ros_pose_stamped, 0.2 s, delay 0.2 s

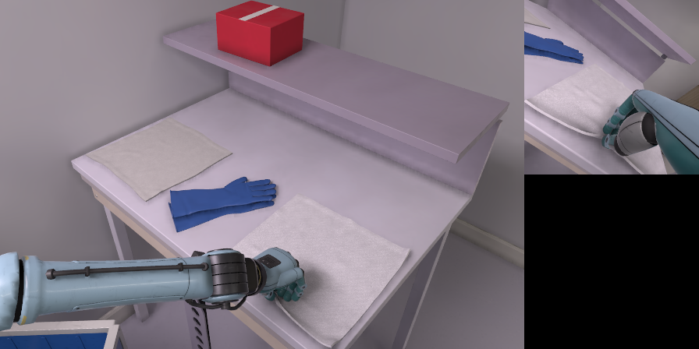R 506 201 21, 11 11 -99, 68 72 16, 1, tips 18 46 149, 25 65 150, 4 64 150, -15 61 145, -33 65 130. Camera 457 -380 788, 3 79 -61, 100 -4 0
pose: {position: {x: 0.5061, y: 0.2014, z: 0.0207}, orientation: {x: 0.366, y: 0.927, z: 0.073, w: 0.029}}
gripper: {position: 0.0007}
thumb: {thumb_x: 0.0179, thumb_y: 0.0457, thumb_z: 0.1491}
index: {index_x: 0.0255, index_y: 0.0646, index_z: 0.1499}
middle: {middle_x: 0.0042, middle_y: 0.0638, middle_z: 0.1496}
ring: {ring_x: -0.0149, ring_y: 0.0614, ring_z: 0.1452}
little: {little_x: -0.0330, little_y: 0.0650, little_z: 0.1299}

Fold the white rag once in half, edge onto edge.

pose: {position: {x: 0.5083, y: 0.2037, z: 0.0190}, orientation: {x: 0.366, y: 0.925, z: 0.100, w: 0.038}}
gripper: {position: 0.0000}
thumb: {thumb_x: 0.0178, thumb_y: 0.0563, thumb_z: 0.1466}
index: {index_x: 0.0247, index_y: 0.0572, index_z: 0.1491}
middle: {middle_x: 0.0053, middle_y: 0.0588, middle_z: 0.1490}
ring: {ring_x: -0.0149, ring_y: 0.0573, ring_z: 0.1451}
little: {little_x: -0.0330, little_y: 0.0600, little_z: 0.1299}
